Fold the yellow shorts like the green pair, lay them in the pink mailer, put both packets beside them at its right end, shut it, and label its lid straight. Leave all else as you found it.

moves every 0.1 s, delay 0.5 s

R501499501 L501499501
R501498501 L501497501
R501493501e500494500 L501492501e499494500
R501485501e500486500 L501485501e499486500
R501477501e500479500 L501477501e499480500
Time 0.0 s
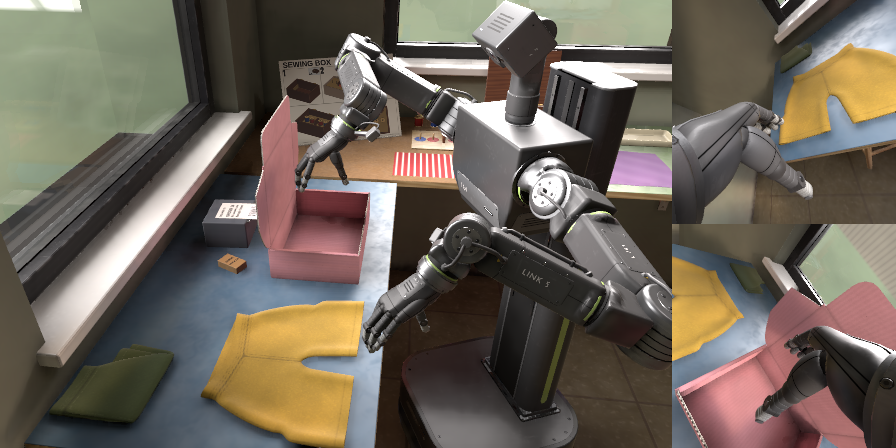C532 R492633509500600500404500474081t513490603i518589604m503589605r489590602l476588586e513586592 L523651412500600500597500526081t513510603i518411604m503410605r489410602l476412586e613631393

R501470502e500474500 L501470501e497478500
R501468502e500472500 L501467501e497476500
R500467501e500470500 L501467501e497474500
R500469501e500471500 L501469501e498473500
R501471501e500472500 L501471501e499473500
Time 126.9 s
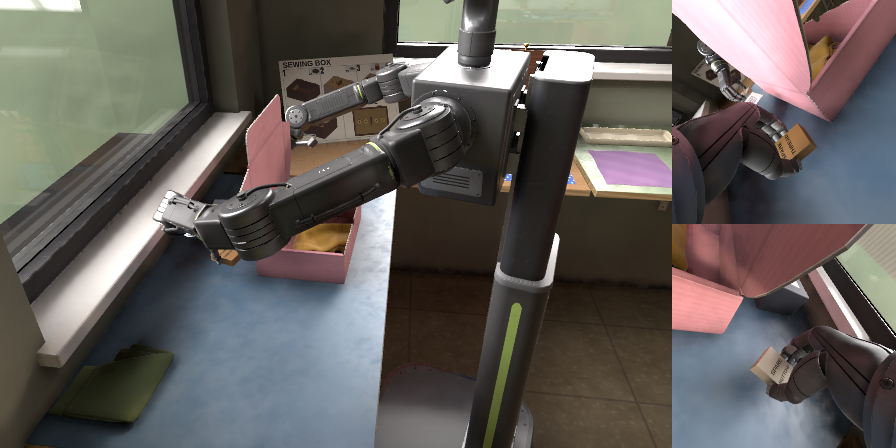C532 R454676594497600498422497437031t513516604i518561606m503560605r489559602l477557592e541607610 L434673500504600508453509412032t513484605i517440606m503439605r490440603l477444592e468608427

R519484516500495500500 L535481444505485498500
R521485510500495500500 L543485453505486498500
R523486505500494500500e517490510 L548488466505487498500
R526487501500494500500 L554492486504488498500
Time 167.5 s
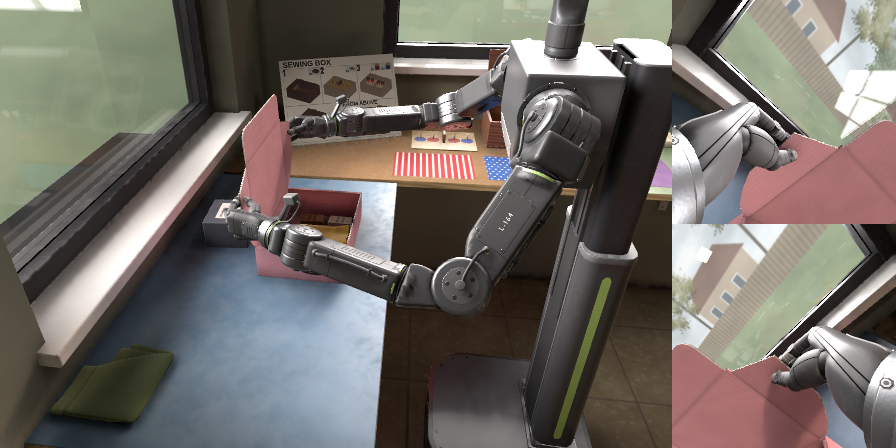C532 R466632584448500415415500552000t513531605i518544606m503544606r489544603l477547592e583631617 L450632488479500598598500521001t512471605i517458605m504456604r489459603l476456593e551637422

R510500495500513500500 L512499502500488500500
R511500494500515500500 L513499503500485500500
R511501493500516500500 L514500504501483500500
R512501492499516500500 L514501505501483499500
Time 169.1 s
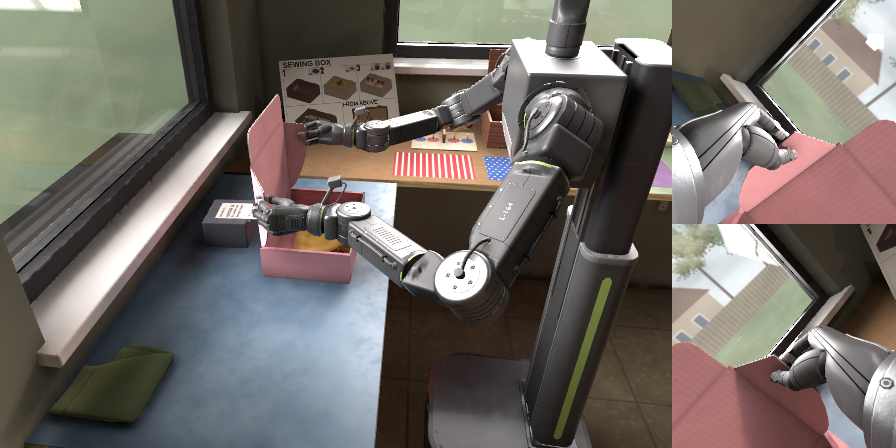C532 R475632579414500449449499586000t514532605i518544606m504544605r489544603l477546592e588632619 L461632490435500576576501565000t513469605i517457605m504456604r489458603l477456592e551629413

R502500494500504500500 Ll500501500
L502500504
hold
hold
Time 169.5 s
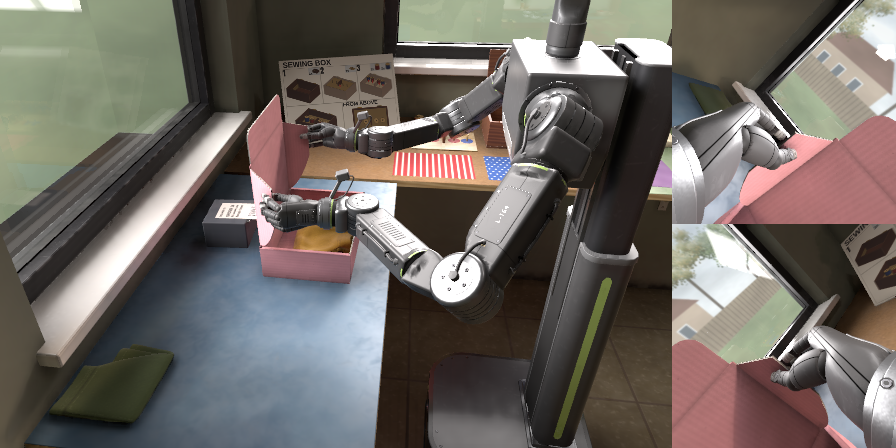C532 R477632576409500460460499591000t514532605i518544606m504544605r489543603l477545591e587636614 L463632492426500567567501574000t513469604i517457605m504456604r489458603l477456592e551633418

hold
R500501499499500500500 L501500503501499499500
R501501498 L502500504501498499500t498496499i500503499r501503499l500501500
R502501497499501499500t498505498i500498499l500501500 L504500505501497499500
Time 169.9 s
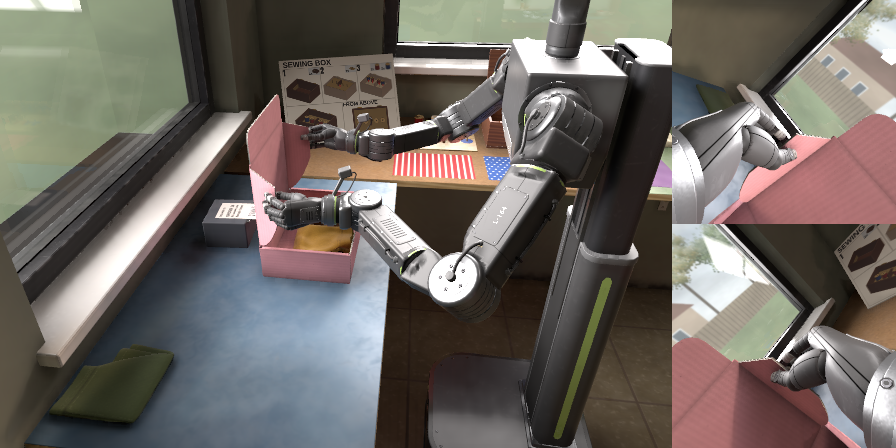C532 R477632575407500464464499593000t514532605i518544606m504544605r489543603l477545591e586638612 L464632493424500564564500576000t513469604i517457605m504456604r489458603l477457592e551635420

R503500495499502499500 L505500505500497500500
R505501494499503500500 L507500507500496500500i500504499
R506501492499504500500r501497499l500501500 L508501507501496500500
R507502490500504500500 L509501508501495500500l500501500
R508502489500505500500 L509501509501495501500i499503499e504514516
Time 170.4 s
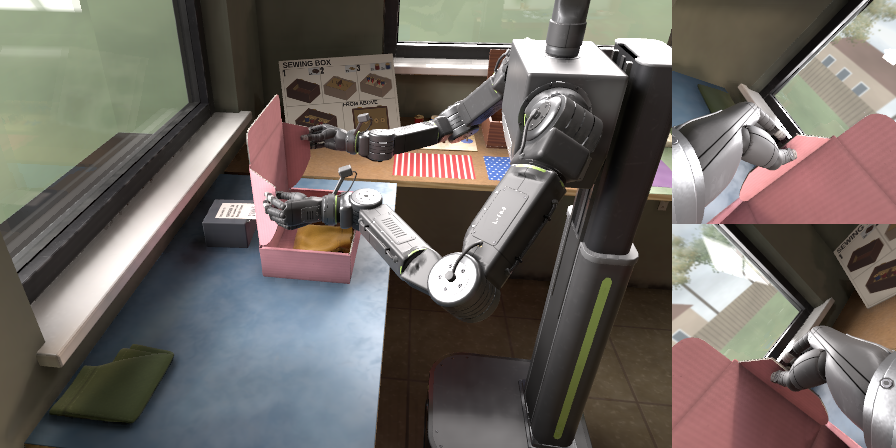C532 R477632575407500464464500593000t514532605i518544606m504544605r489543603l477545591e586638611 L464632494423500564564500577000t513469604i518457605m504456604r489458603l477458592e551635421

R508503489500505500500l500501500 L510501509500494501500
R508503488499506500500 L511501509500494501500e509518520
R508503487499506500500 L511502509500494500500
R509504486500506500500e500513481 L511502510501494500500e511518522
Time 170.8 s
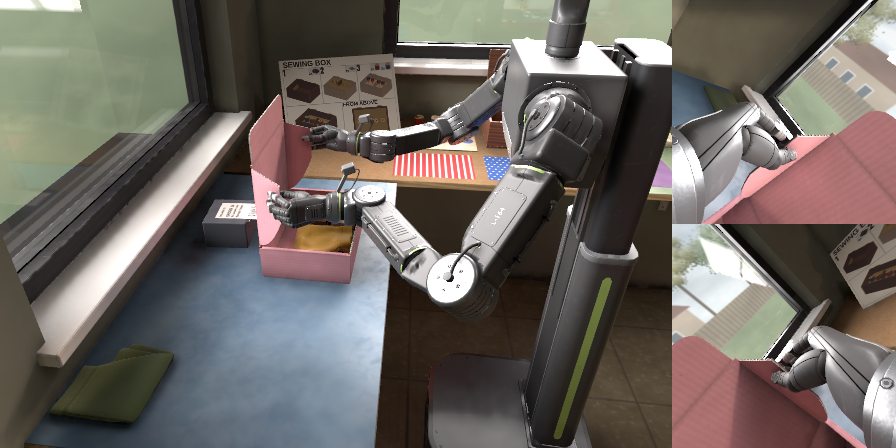C532 R478632573406500467467500594000t513531605i518544605m504544605r489543603l477546591e586639610 L466632495420501560560499580000t512470605i518457606m504456604r489458603l477458592e551637423

R509505486500506500500 L512503510501494500500
R509505487500505500500e504516478 L512504509501494501500e513517522
R509505488499505500500 L512504509500495501500t502495499m500501500l500501500
R509505489499504500500t501506498l499501500e507515478 L511505507500496501500e514515519
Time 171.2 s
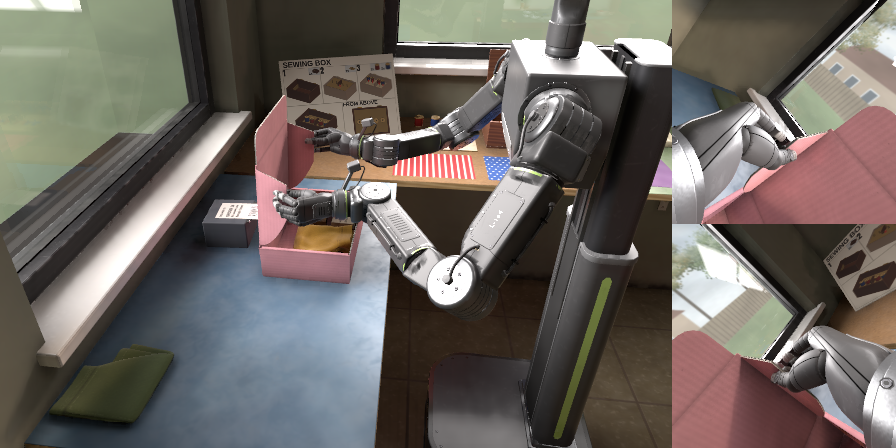C532 R481633570404500472472500596000t513531605i518544605m504544605r489543603l477547591e585642607 L469633497417500556556500583001t512470605i518457606m504456604r489458603l477459592e552641428

R510506491 L511505505500497500500
R511507494e512512486 L512506502e517512509
R511508495500500500500 L512506500e518511506
R511508496e515510490 L512507499
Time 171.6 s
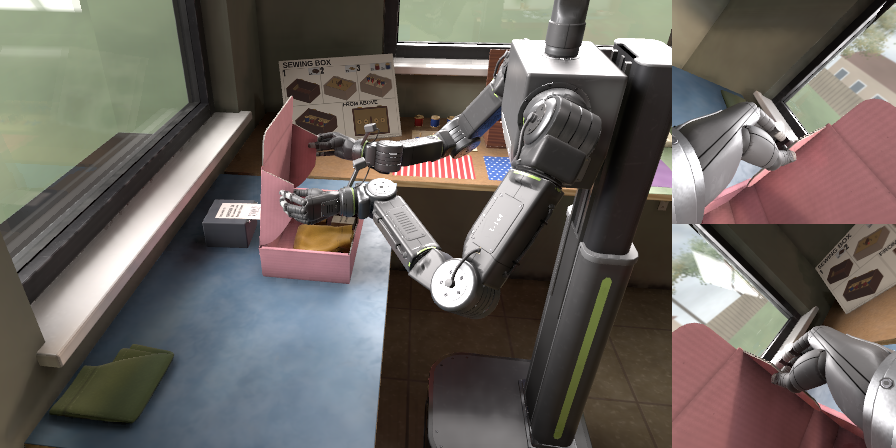C532 R483634567402500479479500598002t512531605i518545605m504545606r489544603l477547591e586646601 L472634499413500550550499587002t511471605i518456606m504455605r489457603l477459592e556646434

R511508496 L512507499e518509503
R511509496e516509490 L512508500
R510508496 L511508500e519508504
R509508497e515508489 L510507500
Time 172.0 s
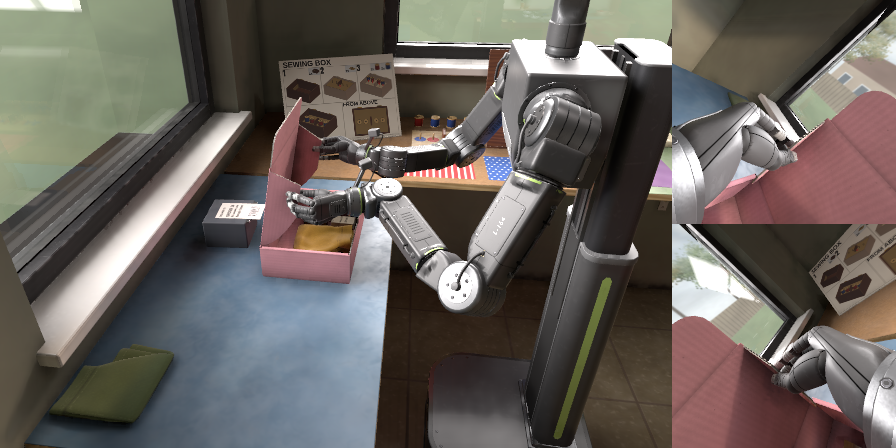C532 R486635565402500483483501598003t512530605i518546606m504546606r489544603l477548591e588650596 L476636501411500546546500589004t511472605i518455606m504455605r489458603l477460592e560650438

R507506497 L508506500e517507505
R505505498t502507499e511507489 L506504500
Le511505505
R502502499
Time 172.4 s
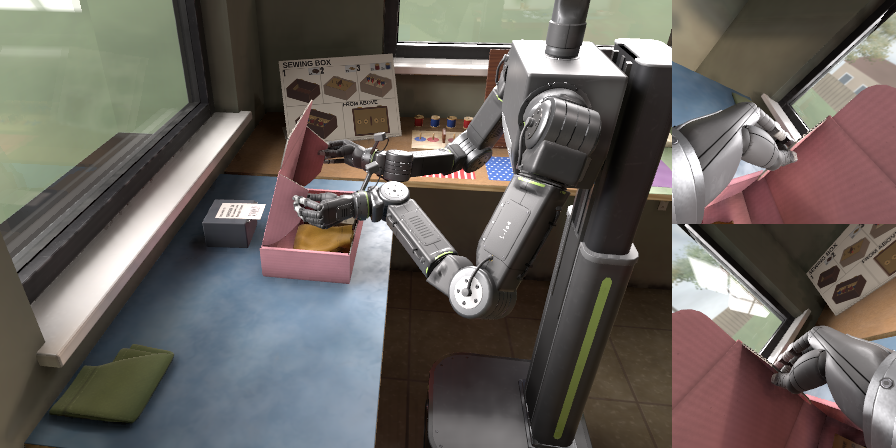C532 R489638564401500483483500599003t512530605i518546606m504546606r489543603l477548591e593652594 L479638500411501546546500589004t512472605i518455606m504455605r489458603l477460592e565653439

hold
Lt503494498r500502499
hold
hold
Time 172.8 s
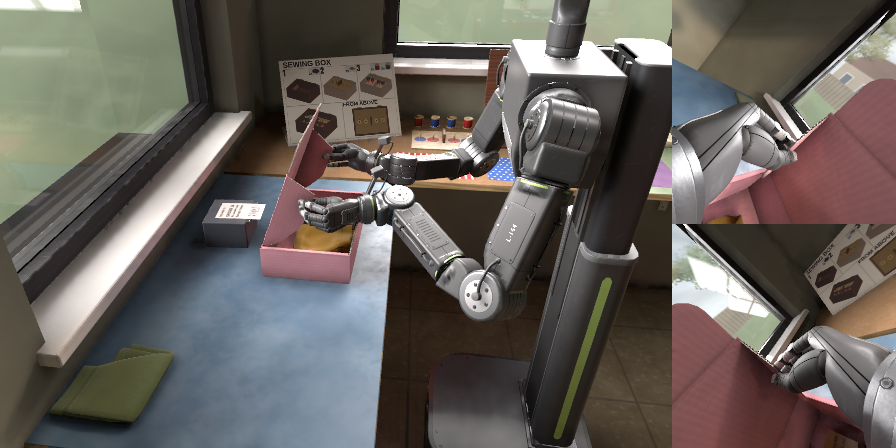C532 R492640564401500483483500599003t512530605i518546606m504546606r489543603l477548591e597654591 L482640500411500546546500589004t512471605i518455606m504455605r489458603l477460592e570655440

R501500498 L502501500500501501500e505502501
R503501497 L503502499
R505503497500499500500 L505504498500502501500e513504501
R507506497 L507506498t500495499
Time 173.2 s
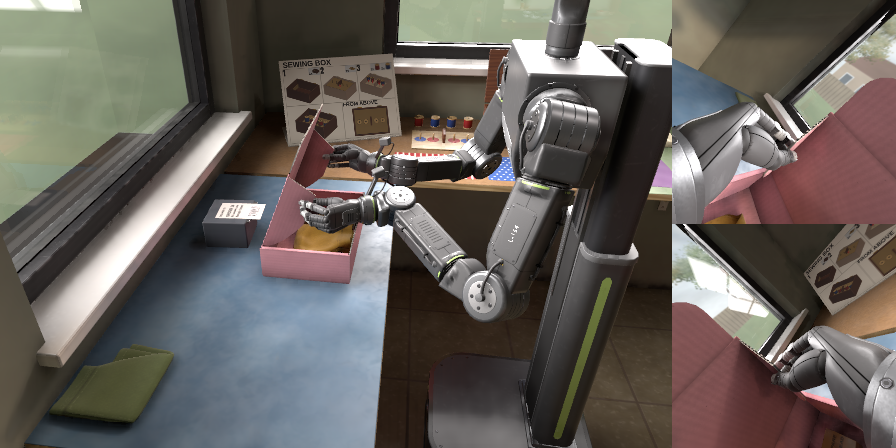C532 R492640564401500483483500599003t512530605i518546606m504546606r489543603l477548591e598655590 L482640500411500546546500589003t513471605i518455606m504455605r489458603l477460592e572656440

R509508496500498500500 L509508498
R510509496 L510509499
R511510496 L511510498501501500500
R510511496 L511511498
R510513496500498500500 L511512498500502500500
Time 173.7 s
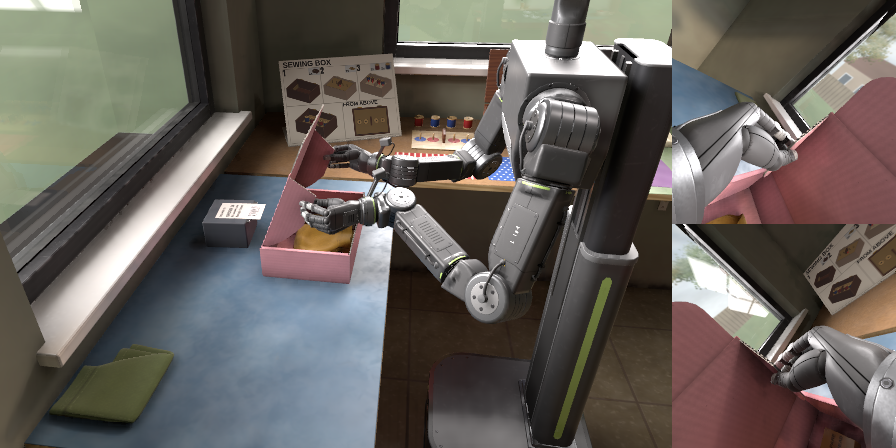C532 R493641564401500483483500599003t512530605i518547606m504546606r489543603l477548591e599655590 L483641500412500547547500588003t513471605i518455606m504455605r489459603l477460592e573656441

R509513497 L511513498
R509513497 L510514498
R509513497500498499500 L510514498
R509513498 L509514498
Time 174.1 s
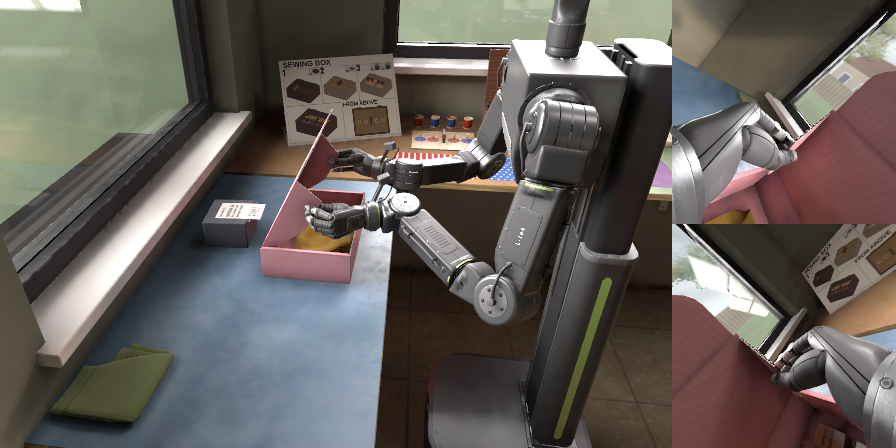C532 R495643563402500482482500598004t512530605i518547606m504546606r489543603l477548591e602655590 L485644499412500547547500588003t512471605i518455606m504455605r489459603l477460592e577657440

R509513499 L508513498501501500500
R508512499 L507511498501502500500
R507511500t503507498r500499500 L506510499
R505508499500499500500 L504507499
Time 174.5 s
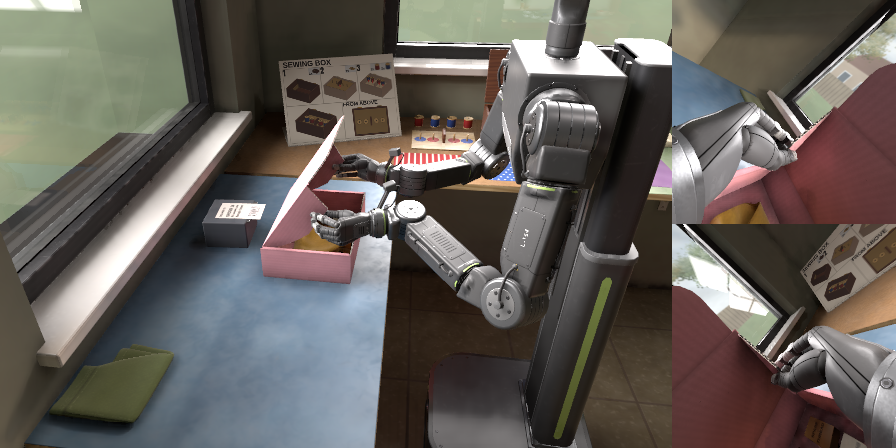C532 R498647562402500481481500598004t512530605i518547606m504546606r489542603l477548591e605656591 L488648498413500549549500587003t512471605i518455606m504455605r489459603l477460592e580657438

R503506499 L503506500
R502504499
hold
hold
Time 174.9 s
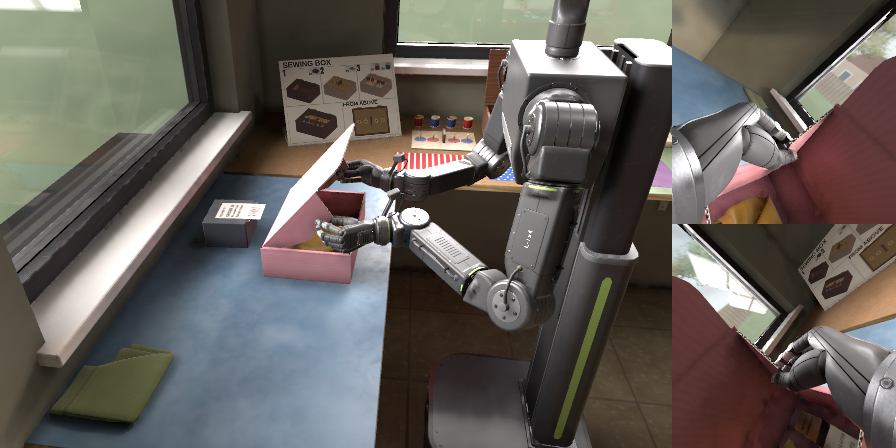C532 R501652562402500480480500598003t512531605i518547606m504546606r489541602l477548591e607656591 L491652498413500549549500587003t512470605i518455606m504455605r489460602l477460592e582657437

L501500500
hold
hold
Rt501503499i500497499m500497499
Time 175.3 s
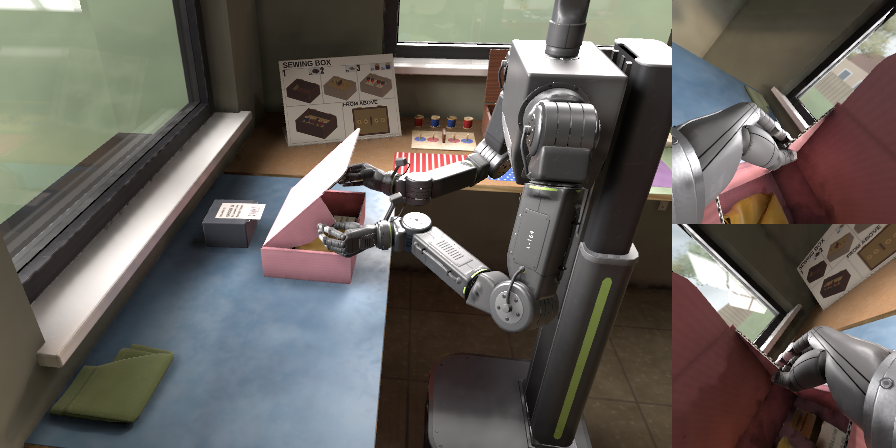C532 R502654562402500480480500598002t513532605i518547606m504546606r489541602l477548591e608656591 L492654497413500550550499587002t512470605i518455606m504455605r489460602l477460592e583657436

Rt499500500i500500501m500500501
Rt500499500i500501500m500501500r500501500l500501500
Rt500498500i500502500m500502500r500502500l500502500
Rt500498500i500504500m500502499r500503500l500503500
Rt500497500i500504499m500503500r500504500l500504500
Rt500493499i500510498m500508499r500512500l500508500
Rt500488500i500515497m500508499r500514500l499513501
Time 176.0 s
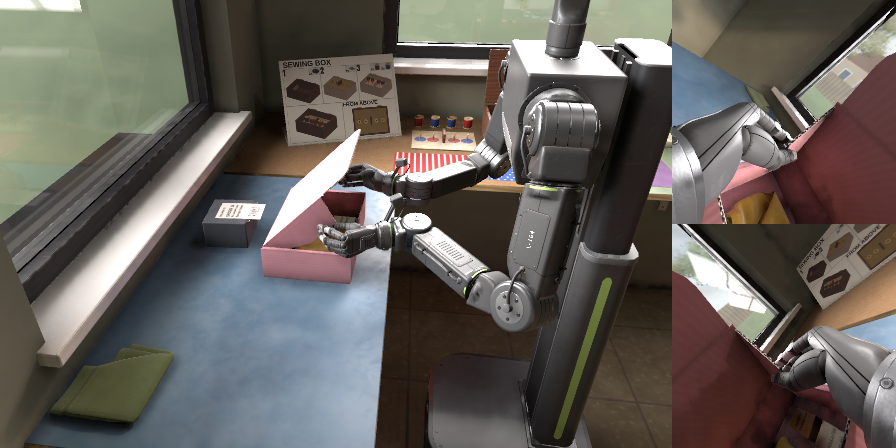C532 R502654562402500480480500598003t513531605i518548607m504546607r489541602l477548591e609656591 L492654497413500550550499587003t512470605i518455606m504455605r489460602l477460592e583657436

Rt500484500i499519495m500514499r500517500l499514501
Rt500489500i499512499m500515499l501509500
Ri500503501m499515499r500510500l501505499
Ri500498502m500506500
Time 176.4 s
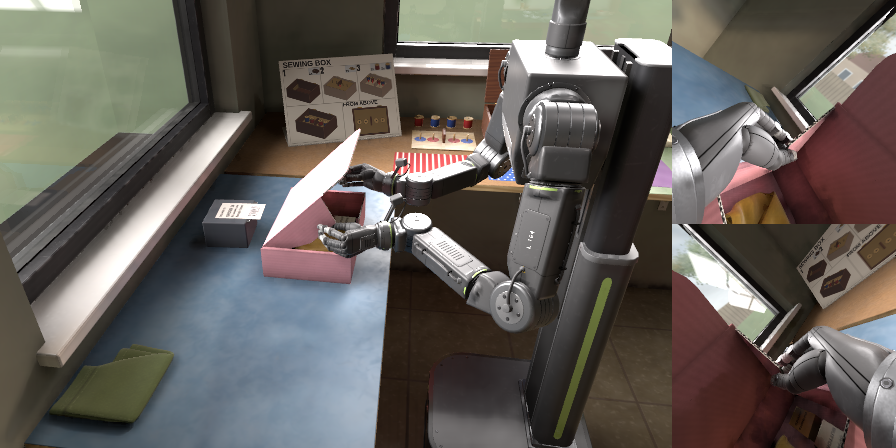C532 R502654562402500479479500598009t512529605i518550608m504549606r489544602l477552591e609656591 L492654497413500550550499587002t512470605i518455606m504455605r489460602l477460592e583657436

Rm500499500
Rm500496501
hold
Rm500498500
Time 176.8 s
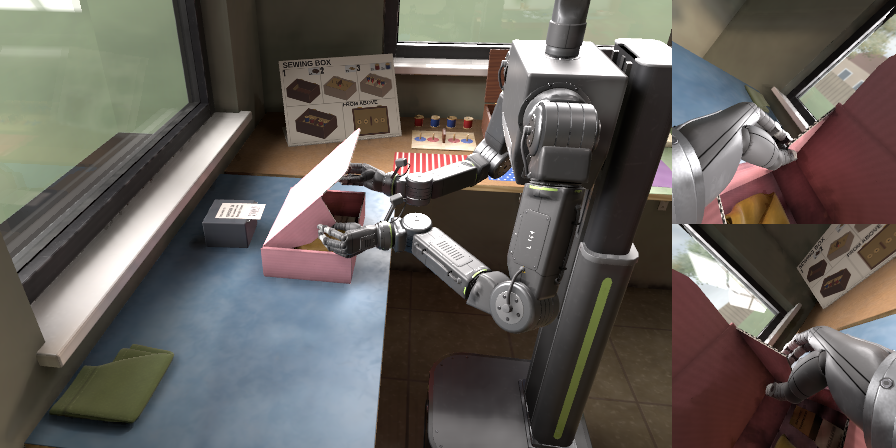C532 R502654562402500479479500598040t512514605i518569603m504564605r489562602l476566592e609656591 L492654497413500550550499587002t512470605i518455606m504455605r489460602l477460592e583657436

hold
hold
hold
hold
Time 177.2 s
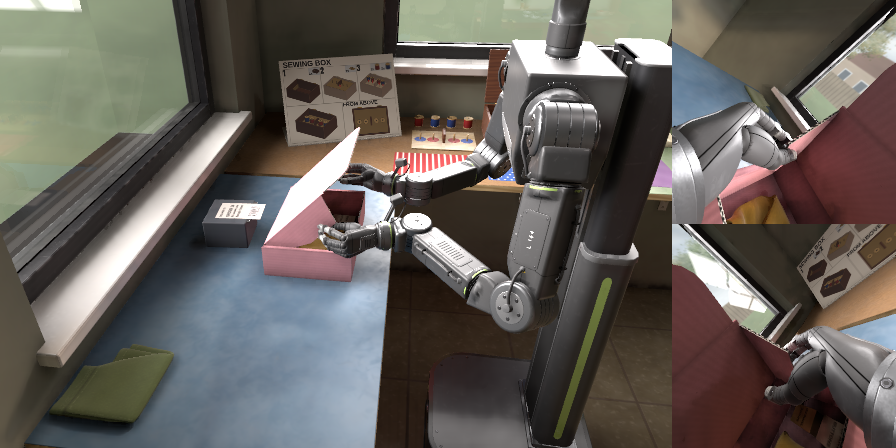C532 R502654562402500479479500598043t512512605i518567605m504569605r489567602l477569591e609656591 L492654497413500550550499587002t512470605i518456606m504455605r489460602l477460592e583657436

R503499500m500499500
R505499500
R508499500
R511499500m500499500
R513499499
R515498500
R516497501
R517495503 Li500506498m500502499
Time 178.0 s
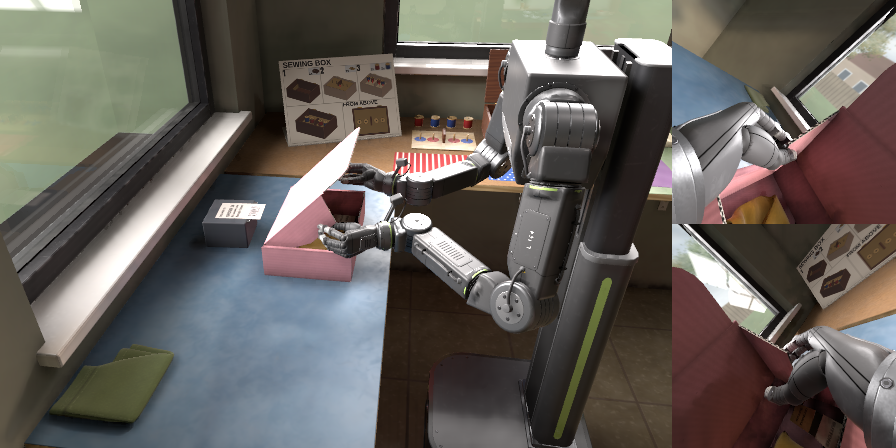C532 R502654562402501479479500598042t512512605i518567605m503567605r489567602l477569591e609656592 L492654497413500550550499587002t512470605i518456606m504455605r489460602l477460592e583657436

R518493507501499500500
R518491510502499499500
R517487517506498498500
R515484522509498497500e511482531
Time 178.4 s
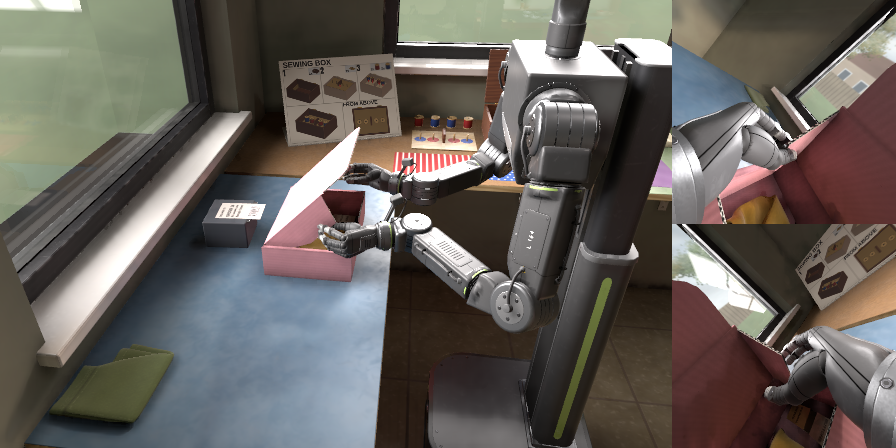C532 R506654562402501479479500598042t512512605i518567605m503566605r489567602l477569591e612655592 L492654497413500550550499587001t512470605i518456606m504455605r489460602l477460592e583657436

R512481525512498497500
R508480525514497496500
R504479525515497497500
R501478525516497497500
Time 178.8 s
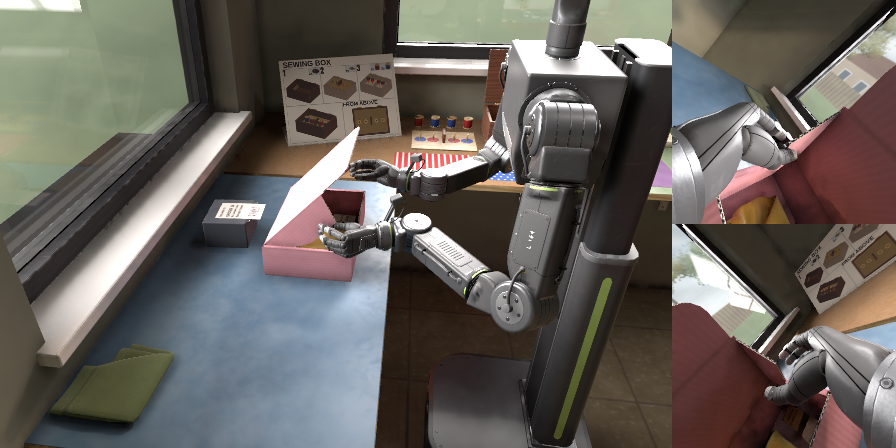C532 R512652564402502478478499598042t512512605i518567605m503566605r489567602l477569591e616654596 L492654497413500550550499587001t513470605i519456606m504456605r489460602l477460592e583657436

R497478523516497498500
R494476521517498498500
R491475519518498498500
R489473517519498497500
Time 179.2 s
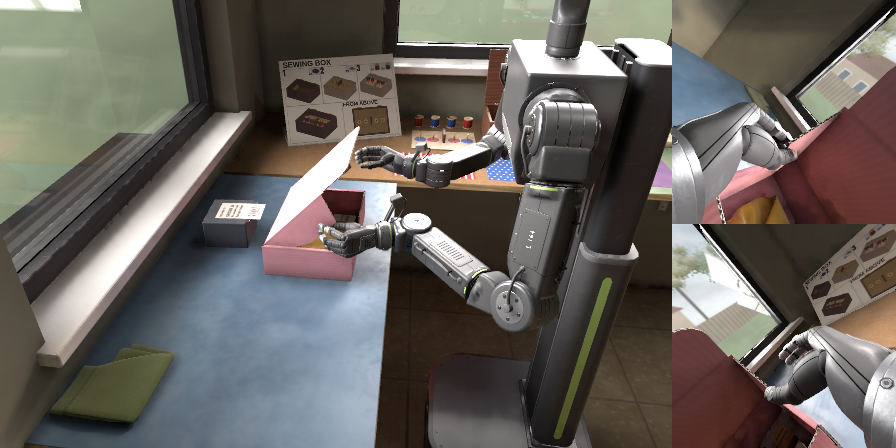C532 R515646572403509476475487596042t512512605i518567605m503566605r489567602l477569591e619648605 L492654497413500550550499587001t513470605i519456606m504456605r489460602l477460592e583657436

R489472513519497497500
R490471508519497497500
R491469503520497496500
R491468499521498496500
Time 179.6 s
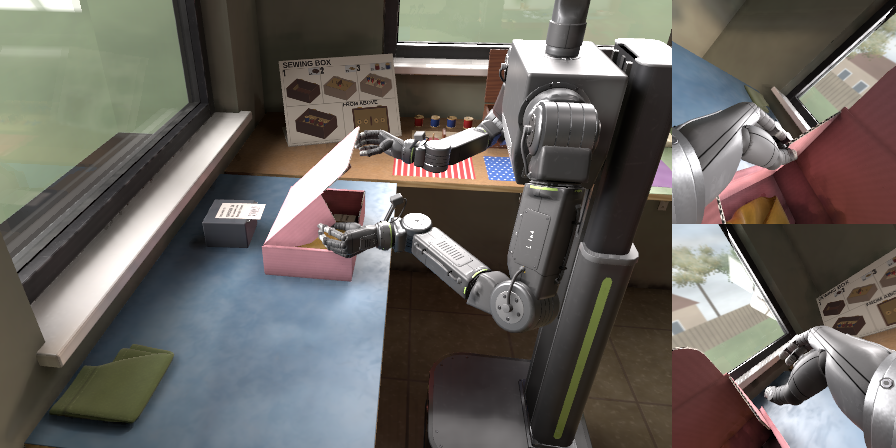C532 R514640579404516475472471592042t512512605i518567605m503566605r489567602l477569591e619640615 L492654497413500550550499587001t513470605i519456606m504456605r489460602l477460592e583657436

R490466494522498495500
R489464491523498495500
R489464488523498494500
R490467486524498494500
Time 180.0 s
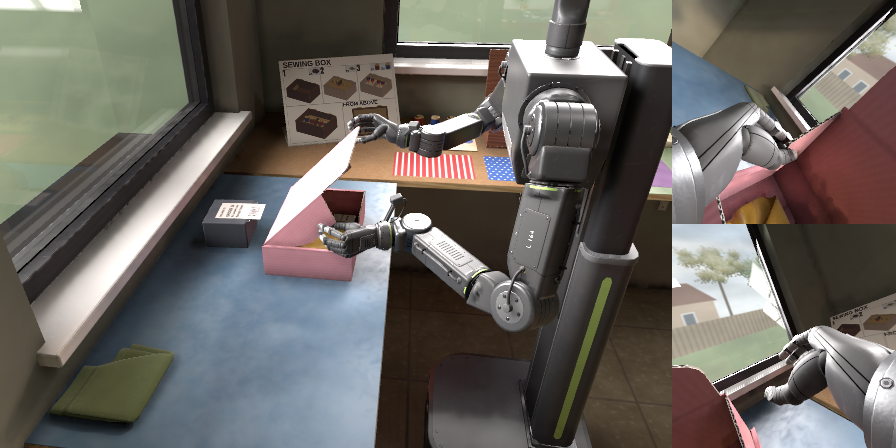C532 R510631583406524477468454583042t512512605i518567605m504566605r489567602l477569591e616634622 L492654497413500550550499587001t513470605i519456606m504456605r489460602l477460592e583657436

R491471483524497493500
R492475480523497493500
R491478475522497492500
R491482471522497491500
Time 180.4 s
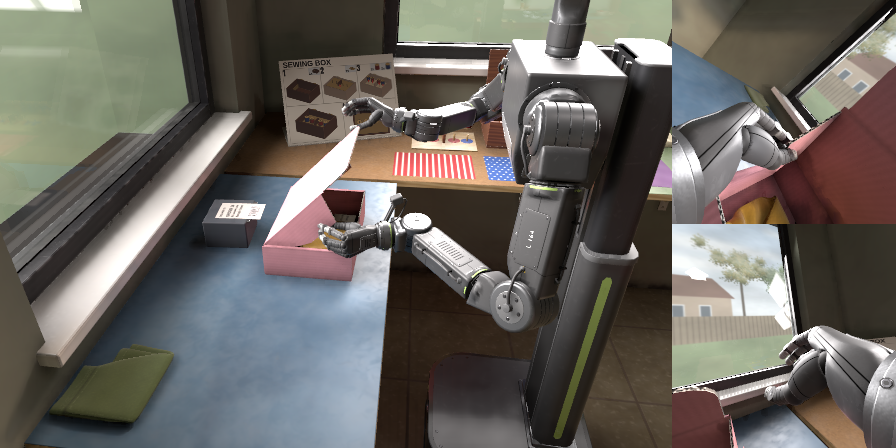C532 R507621582408534482463438569042t512512605i518567605m504566605r489567602l477569591e610629625 L492654497413500550550499587001t513470605i519456606m504456605r489460602l477460592e583657436

R490485463523497490500
R490487457523497489500e451515471
R491490451522496488500e450524458
R492493449520496488500e456537440
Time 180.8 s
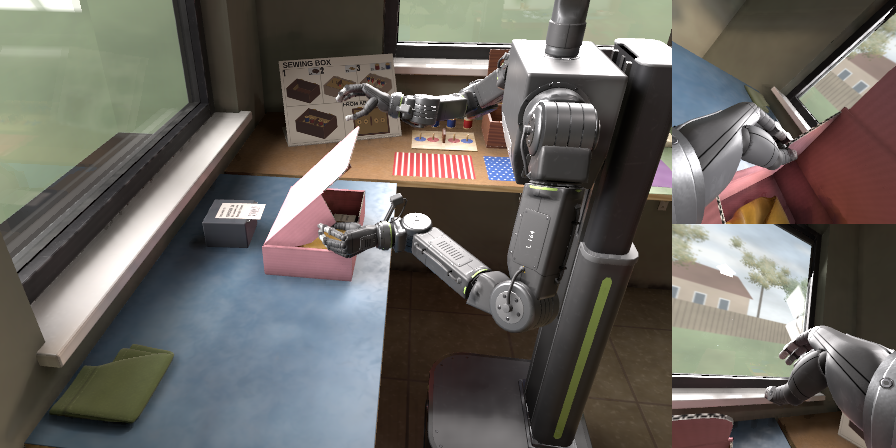C532 R504613577411545490456425551042t512512605i518567605m504566605r489567602l477569591e602626627 L492654497413500550550499587001t513470605i519456606m504456605r489460602l477460592e583657436

R494495451516497490500e468547427
R495498457512498492500e480548420
R496502465508499494500e490539429
R496506471506499495500e496528443
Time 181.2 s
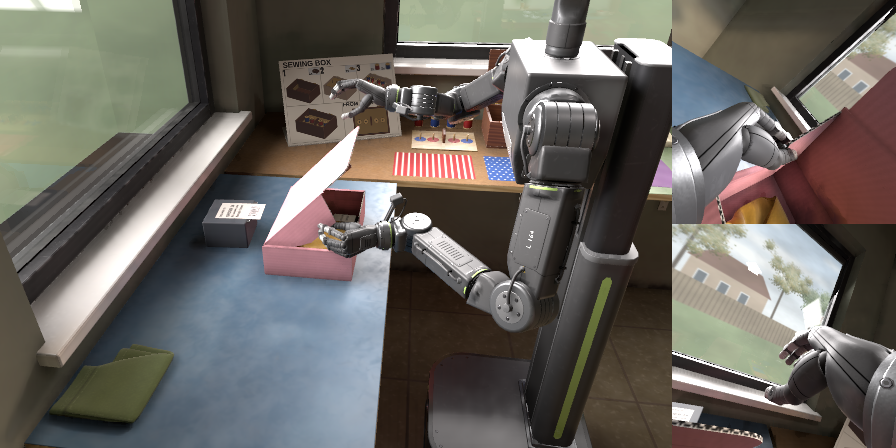C532 R500609566417556500447421531042t512512605i518567605m503566605r489567602l477569591e588628622 L492654497413500550550499587001t513470605i519456606m504456605r489460602l477460592e583657436

R497509475504499496500e501520455
R497510479503499497500e504516463
R498510482
R498509485
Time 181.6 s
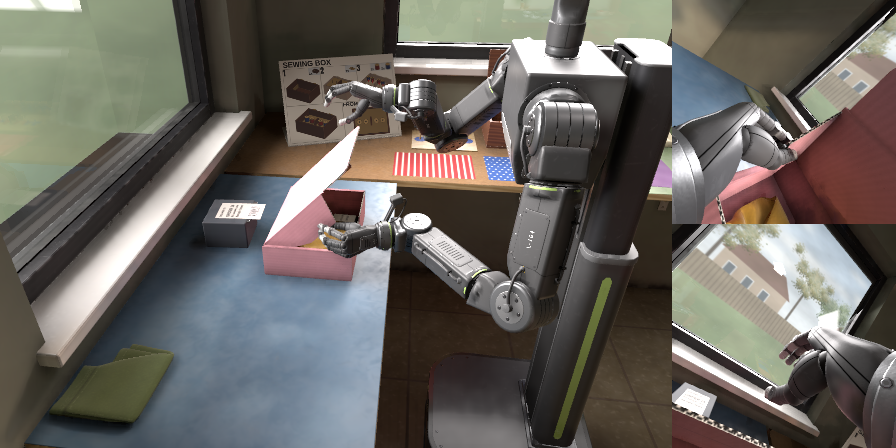C532 R498608551423564508438423515042t512512605i518567605m504566605r489567602l477569591e577641601 L492654497413500550550499587001t513470605i519456606m504456605r489460602l477460592e584657436

R499507489501500500500
R499506492
hold
hold
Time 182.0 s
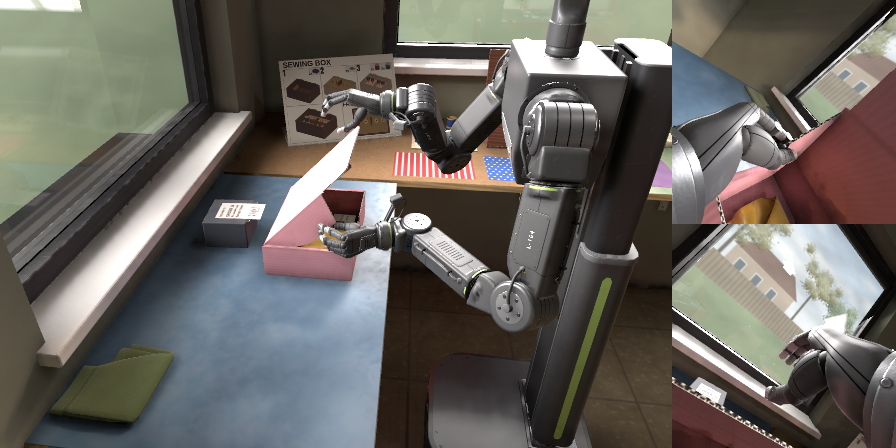C532 R497611543426567510434426511042t512512605i518567605m503566605r489567602l477569591e576649585 L492654497413500550550499587001t513470605i519456606m504456605r489460602l477460592e584657436

hold
hold
hold
hold
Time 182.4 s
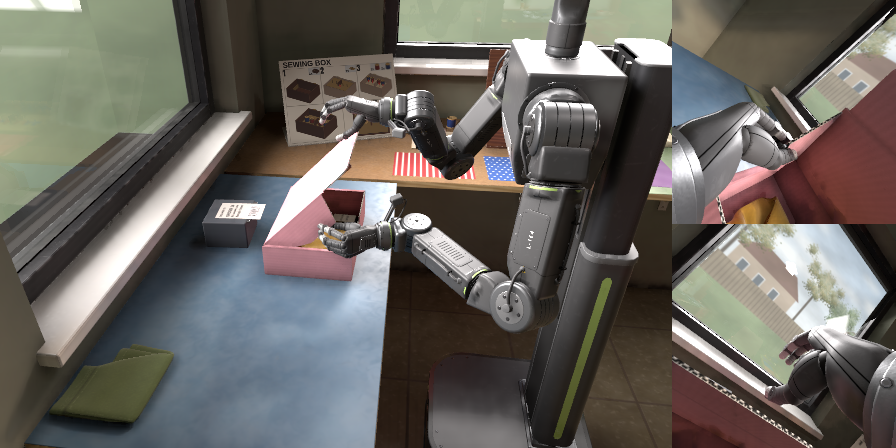C532 R496613540427567511434426510042t512512605i518567605m504566605r489567602l477569591e577650580 L492654497413500550550499587001t513470605i519457606m504456605r489460602l477460592e583657436

hold
R501499501
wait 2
R502500501
R502501502
R504502502500500499500
R505503503
R506505502500499498500e508505498
R508507502500499498500e511507494
R509507501500499497500e513509491
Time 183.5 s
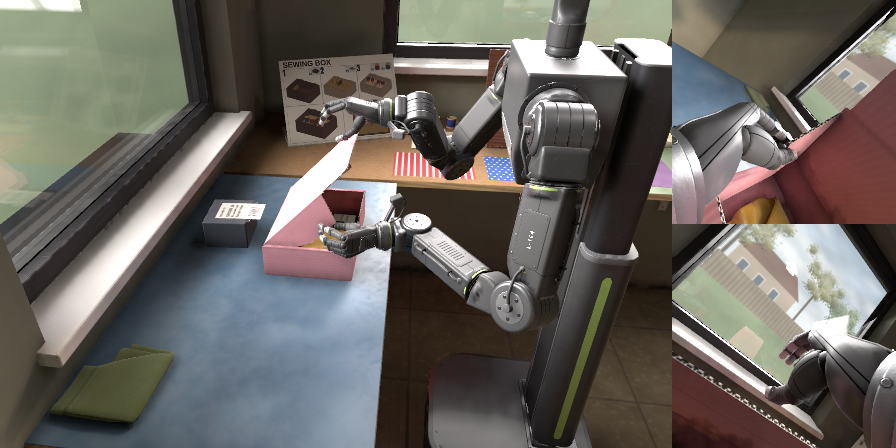C532 R496613540427567511434426510042t512512605i518567605m504566605r489567602l477569591e577651580 L492654497413500550550499587001t513470605i519457606m504456605r489460602l477460592e584657436

R511508500500500497500
R511508500499500496500e511507491
R511509500499501496500
R510510500499500495500
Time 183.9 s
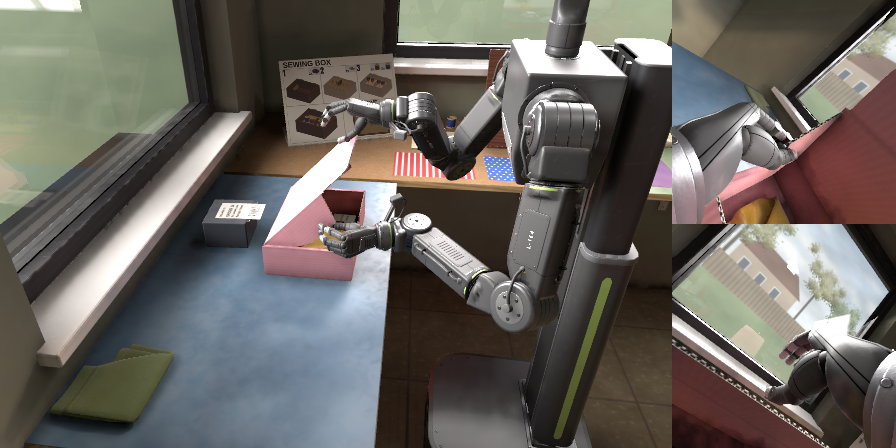C532 R497615540428568510433427510042t512512605i518567605m504566605r489567602l477569591e578651581 L492654497413500550550499587001t513470605i519457606m504456605r489460602l477460592e584657436

R510511499499500495500t500498500
R509512499500500495500t500497500
R507513499500500495500t500496500e511504495
R506515498500500495500
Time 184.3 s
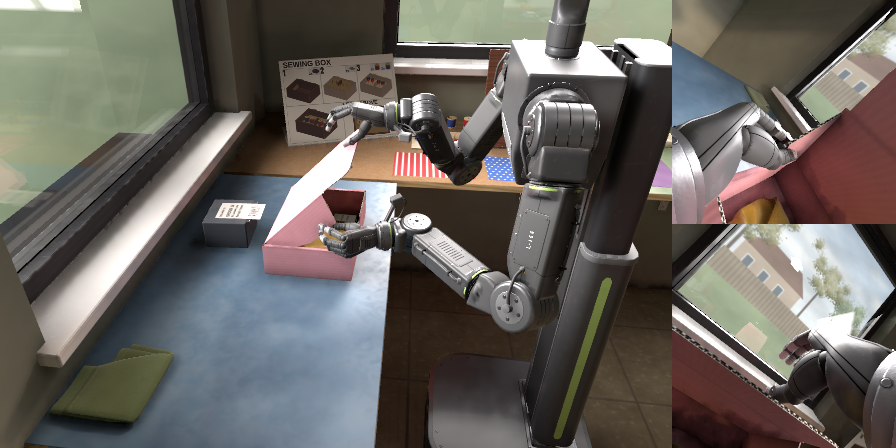C532 R500617540430571510430429510041t513513605i518567605m504566605r489567602l477569591e582654578 L492654497413500550550499587001t513470605i518457606m504456605r489460602l477460592e584657436

R504515498499500495500t500495500e512506489
R503516499499500494500 Lt503495499m500500501
R502516499499500494500t499495500e510505491
R501516499499500495500t499494500
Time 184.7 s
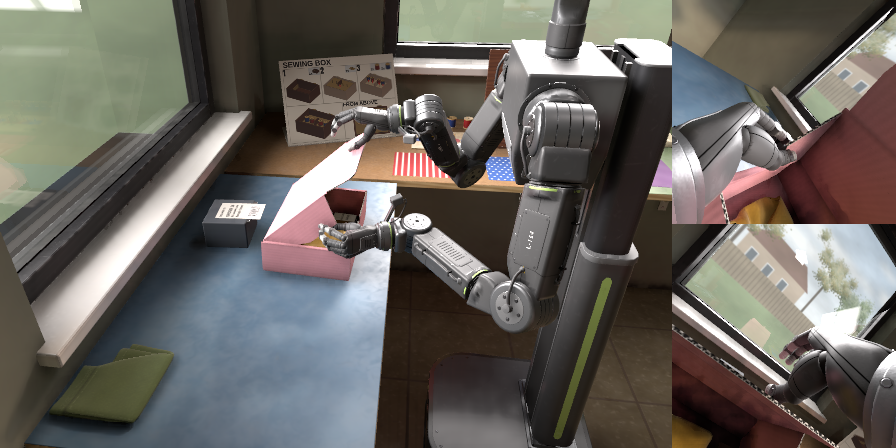C532 R503621540434575509426433511039t513515605i518567605m504566605r489567602l477569591e584655577 L492654497414500550550499586001t512471605i518458606m504456604r489460602l477460592e584657436

R501516499499500496500t499493500
R499516500500500496500t500492500
R498516501500500496500t500491500
R496516501500500496500
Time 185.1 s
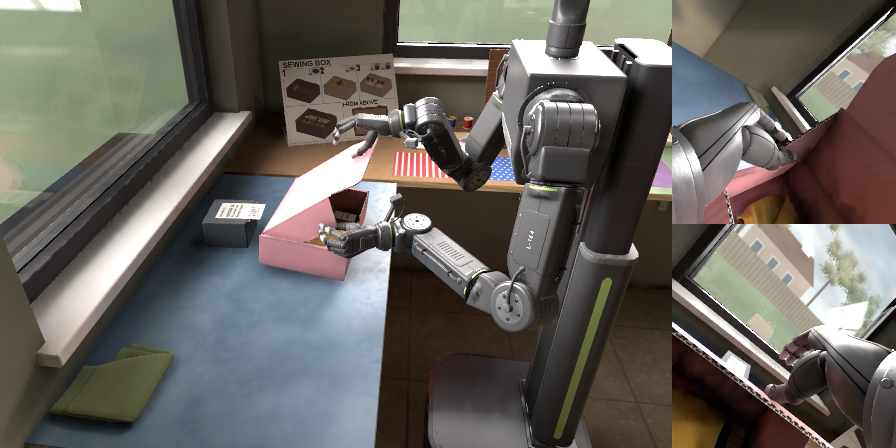C532 R504625540439579509422438511039t513515604i518567605m504566605r489567602l477569591e587656574 L492654497413500550550499587001t511471605i518458605m504456605r489460602l477460592e584657436

R496515501t501491500
R496513501500500498500
R496510501t501491501 Li499501499m500500499r501503499
R497508501500500499500
